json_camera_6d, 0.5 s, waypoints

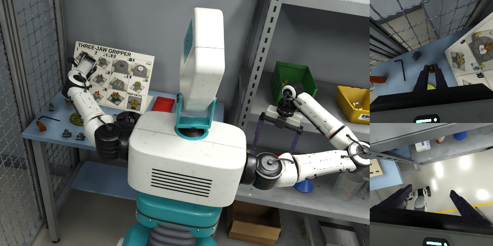R 349 95 1297, -12 81 58, 87 36 -32, 128. L -574 -122 1619, -54 56 63, 38 -50 78, 19. Base. Camera 969, 12 -81 -58
{"right": {"position": [0.349, 0.095, 1.297], "rotation": [0.470, -0.465, 0.750, 0.874, 0.361, -0.324], "gripper": 0.128}, "left": {"position": [-0.574, -0.122, 1.619], "rotation": [-0.753, -0.655, -0.058, 0.377, -0.502, 0.778], "gripper": 0.019}, "base": [0.000, 0.000, 0.000]}

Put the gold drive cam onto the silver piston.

{"right": {"position": [0.349, 0.095, 1.297], "rotation": [0.470, -0.465, 0.750, 0.874, 0.362, -0.324], "gripper": 0.128}, "left": {"position": [-0.395, -0.108, 1.537], "rotation": [-0.754, -0.654, -0.058, 0.376, -0.502, 0.779], "gripper": 0.000}, "base": [0.000, 0.000, 0.000]}
